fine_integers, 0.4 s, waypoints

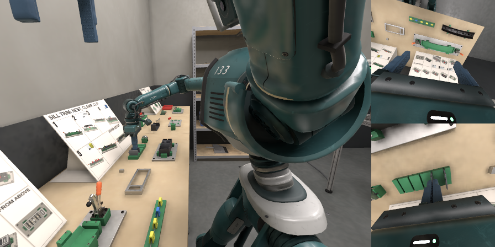R 474 -333 47, 0 0 -100, 1 100 0, 2. L 359 211 456, 0 0 -100, 0 100 0, 110. Base. Camera 193 468 386, 3 -96 -27, -100 -2 -2
47370,-33302,4665,129,31391,25,241,35945,21110,45606,-26,31413,-16,11000,0,0,0

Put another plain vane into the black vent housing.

47384,-33329,6005,119,31395,19,0,35945,21109,45607,-26,31413,-15,11000,-2,-1,0
